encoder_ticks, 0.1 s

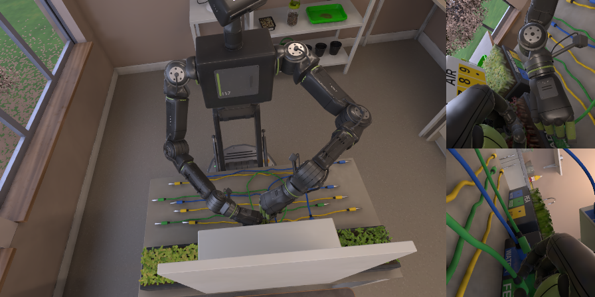R joints 34 15 -44 74 75 -33 -85, 580 26 36, 60 27 -75, 1 94 35, 3, tips 16 34 107, 19 58 110, 7 45 63, -10 43 56, -22 42 51. L joints 74 32 -70 85 90 -62 -48, 557 60 197, 28 0 -96, 0 100 0, 0, tips 14 -41 110, 22 -41 98, 6 -44 74, -10 -41 66, -22 -39 60. Torso joints 460. Base. Camera 830 -43 1035, -56 -4 -83, 7 99 -10
2429,2220,1547,2890,2901,1678,1084,3,16,34,107,19,58,110,7,45,63,-10,43,56,-22,42,51,2889,2412,1249,3017,3068,1337,1496,0,14,-41,110,22,-41,98,6,-44,74,-10,-41,66,-22,-39,60,460,0,0,2048

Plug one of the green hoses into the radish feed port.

2391,2235,1542,2945,2848,1713,1109,10,17,28,108,18,64,109,7,45,64,-10,43,56,-21,41,52,2889,2413,1249,3019,3068,1337,1497,0,17,-43,107,19,-51,108,6,-44,74,-10,-41,66,-21,-39,60,460,0,0,2048
